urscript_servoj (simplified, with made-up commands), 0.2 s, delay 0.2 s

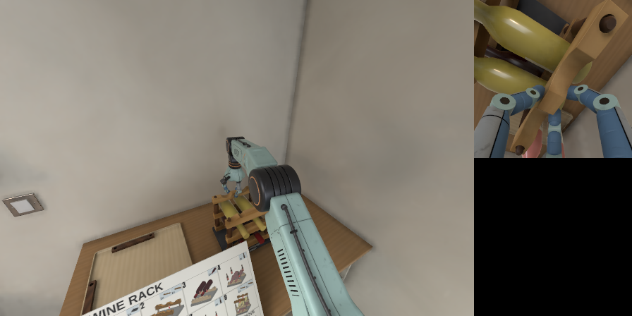R joints 12 50 47 2 77 -12, 663 -128 221, 4 2 -100, 100 1 4, 28, tips 0 -20 149, 19 14 148, -18 14 148. Torso joints 320. Base. Camera 50 168 743, 80 -41 -44, -45 -89 0
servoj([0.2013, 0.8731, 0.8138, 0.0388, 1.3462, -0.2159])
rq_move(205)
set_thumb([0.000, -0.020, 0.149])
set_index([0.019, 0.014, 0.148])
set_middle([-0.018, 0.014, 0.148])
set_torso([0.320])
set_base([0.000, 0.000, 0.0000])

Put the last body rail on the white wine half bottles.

servoj([0.2011, 0.8737, 0.8336, 0.0390, 1.3258, -0.2165])
rq_move(231)
set_thumb([0.000, 0.006, 0.136])
set_index([0.009, -0.006, 0.140])
set_middle([-0.009, -0.006, 0.140])
